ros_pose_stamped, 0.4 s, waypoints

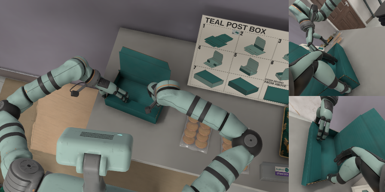R 538 -74 84, -9 -9 -99, 78 61 -12, 36, tips 13 15 104, 18 64 105, 4 64 105. L 528 79 38, -2 -25 -97, 2 97 -25, 72, tips 12 2 105, 17 -82 106, 4 -83 106. Base. Camera -71 -190 1413, 42 11 -90, 24 -97 0
right_pose: {position: {x: 0.5379, y: -0.0735, z: 0.0841}, orientation: {x: -0.439, y: -0.896, z: 0.059, w: 0.019}}
right_gripper: {position: 0.0361}
right_thumb: {thumb_x: 0.0126, thumb_y: 0.0152, thumb_z: 0.1043}
right_index: {index_x: 0.0176, index_y: 0.0639, index_z: 0.1052}
right_middle: {middle_x: 0.0036, middle_y: 0.0640, middle_z: 0.1052}
left_pose: {position: {x: 0.5278, y: 0.0794, z: 0.0384}, orientation: {x: -0.012, y: -0.992, z: 0.126, w: 0.007}}
left_gripper: {position: 0.0723}
left_thumb: {thumb_x: 0.0122, thumb_y: 0.0024, thumb_z: 0.1048}
left_index: {index_x: 0.0173, index_y: -0.0821, index_z: 0.1055}
left_middle: {middle_x: 0.0036, middle_y: -0.0829, middle_z: 0.1057}
base: {forward: 0.0000, left: 0.0000, turn_left: 0.000}

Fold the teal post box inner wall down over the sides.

right_pose: {position: {x: 0.5157, y: -0.0555, z: 0.0805}, orientation: {x: -0.640, y: -0.768, z: 0.019, w: 0.006}}
right_gripper: {position: 0.0360}
right_thumb: {thumb_x: 0.0127, thumb_y: 0.0148, thumb_z: 0.1043}
right_index: {index_x: 0.0176, index_y: 0.0638, index_z: 0.1051}
right_middle: {middle_x: 0.0036, middle_y: 0.0636, middle_z: 0.1052}
left_pose: {position: {x: 0.5273, y: 0.0802, z: 0.0360}, orientation: {x: -0.014, y: -0.992, z: 0.123, w: 0.007}}
left_gripper: {position: 0.0753}
left_thumb: {thumb_x: 0.0123, thumb_y: 0.0038, thumb_z: 0.1048}
left_index: {index_x: 0.0176, index_y: -0.0831, index_z: 0.1058}
left_middle: {middle_x: 0.0036, middle_y: -0.0827, middle_z: 0.1056}
